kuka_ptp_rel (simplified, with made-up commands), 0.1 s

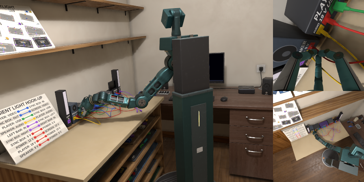R joints -73 39 71 135 44 43, 366 615 883, 44 42 -80, -58 -54 -60, 3, tips 0 -13 152, 7 4 149, -7 4 149. Torso joints 575. Base. Camera -1232 844 1426, 89 -38 -25, -41 -91 -9

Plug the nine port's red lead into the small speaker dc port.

PTP_REL {A1 0.17, A2 0.43, A3 -0.80, A4 -0.07, A5 -0.36, A6 0.20}
GRIP(2.6)
